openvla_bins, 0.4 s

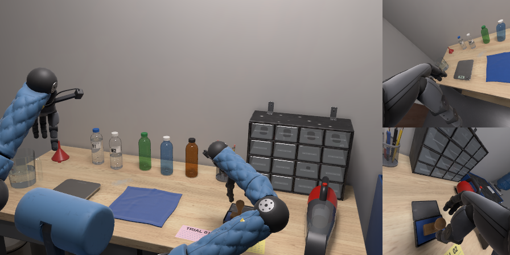R 173 243 1327, -1 95 33, 90 -13 42, 52, tips 17 12 123, 27 81 125, 6 81 124, -16 81 121. L -410 35 1097, -1 95 32, 47 29 -84, 96, tips 17 13 122, 29 -106 123, 6 -107 125, -18 -107 121. Camera 765, 1 -95 -32

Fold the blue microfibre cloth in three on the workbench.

128 127 127 128 128 128 139 128 128 128 128 128 128 128 128 128 128 128 128 128 128 128 128 128 128 255 128 128 128 128 128 128 128 128 128 128 128 128
